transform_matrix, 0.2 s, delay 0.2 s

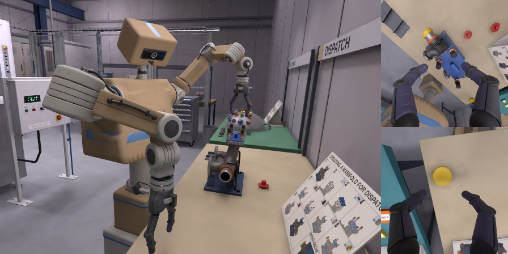R 321 -351 97, -1 0 -100, 0 100 0, 73, tips 0 -45 146, 0 44 147. L 374 322 351, 0 0 -100, 87 -50 0, 69, tips 0 43 146, 0 -43 146. Base. Camera 595 -820 523, -38 90 -22, 92 40 4
right matrix: -1.000 0.000 -0.008 0.321 0.000 1.000 -0.001 -0.351 0.008 -0.001 -1.000 0.097; gripper: 0.073; thumb: 0.000 -0.045 0.146; index: 0.000 0.044 0.147
left matrix: 0.498 0.867 0.002 0.374 0.867 -0.498 0.000 0.322 0.001 0.002 -1.000 0.351; gripper: 0.069; thumb: 0.000 0.043 0.146; index: 0.000 -0.043 0.146
base: 0.000 0.000 0.000

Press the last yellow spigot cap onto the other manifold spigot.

right matrix: -1.000 0.000 -0.003 0.305 0.000 1.000 -0.001 -0.360 0.003 -0.001 -1.000 0.070; thumb: 0.000 -0.046 0.146
left matrix: 0.498 0.867 0.001 0.374 0.867 -0.498 -0.001 0.322 0.000 0.002 -1.000 0.351
